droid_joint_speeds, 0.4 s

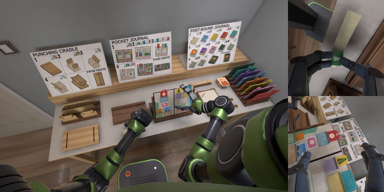R joints 44 -6 113 48 -114 -52, 462 -296 1035, 75 63 -19, 41 -24 88, 126, tips 0 -74 146, 12 73 147, -12 73 147. L joints -46 0 100 -31 -89 -118, 377 -24 871, -15 2 -99, 93 35 -14, 15, tips 0 16 129, 12 -16 131, -12 -16 130. Torso joints 712. Base. Camera 100 -14 1704, 52 -9 -85, -18 -98 0

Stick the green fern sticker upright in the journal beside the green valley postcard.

[0.00, 0.00, 0.00, 0.00, 0.00, 0.00, 0.00, 0.000, 0.000, 0.000, 0.000, 0.000, 0.000, 0.000, 0.000, 0.000, -0.02, 0.00, 0.08, 0.00, -0.08, -0.03, 0.90, 0.000, 0.000, 0.000, 0.000, 0.000, 0.000, 0.000, 0.000, 0.000, 0.000, 0.000, 0.000, 0.000]
